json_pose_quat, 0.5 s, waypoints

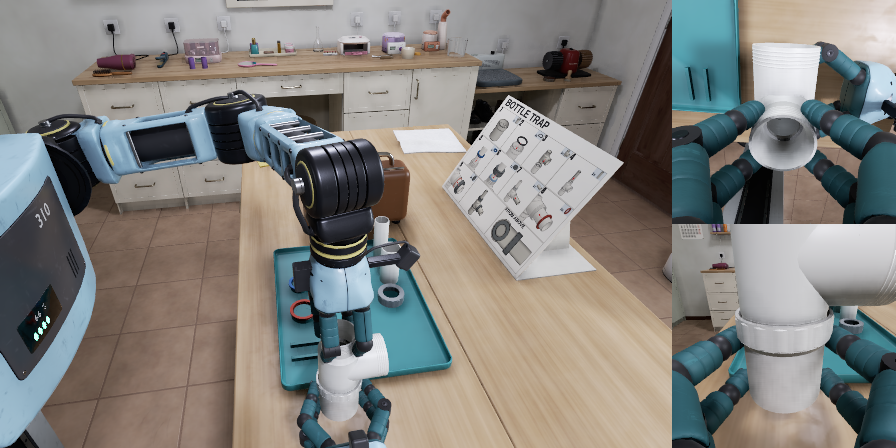R 452 -66 91, -3 100 0, 100 3 0, 47, tips 19 -31 130, 19 32 131, -19 32 131, -19 -31 131. L 451 -63 201, 0 0 -100, 8 -100 0, 24, tips 20 19 130, 19 -21 131, -19 -19 130, -19 18 130. Base. Camera 398 -419 608, 12 83 -55, 99 -15 -1
{"right": {"position": [0.452, -0.066, 0.091], "rotation": [0.507, -0.494, -0.506, -0.493], "gripper": 0.047, "thumb": [0.019, -0.031, 0.130], "index": [0.019, 0.032, 0.131], "middle": [-0.019, 0.032, 0.131], "ring": [-0.019, -0.031, 0.131]}, "left": {"position": [0.451, -0.063, 0.201], "rotation": [0.001, -0.999, -0.040, 0.001], "gripper": 0.024, "thumb": [0.020, 0.019, 0.130], "index": [0.019, -0.021, 0.131], "middle": [-0.019, -0.019, 0.130], "ring": [-0.019, 0.018, 0.130]}, "base": [0.000, 0.000, 0.000]}

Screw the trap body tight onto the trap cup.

{"right": {"position": [0.451, -0.066, 0.090], "rotation": [0.503, -0.493, -0.509, -0.494], "gripper": 0.032, "thumb": [0.020, -0.010, 0.125], "index": [0.017, -0.002, 0.119], "middle": [-0.021, -0.002, 0.118], "ring": [-0.021, 0.003, 0.118]}, "left": {"position": [0.452, -0.063, 0.202], "rotation": [-0.002, -0.828, 0.560, 0.002], "gripper": 0.009, "thumb": [0.019, -0.002, 0.120], "index": [0.019, 0.013, 0.113], "middle": [-0.019, 0.013, 0.112], "ring": [-0.019, -0.014, 0.112]}}
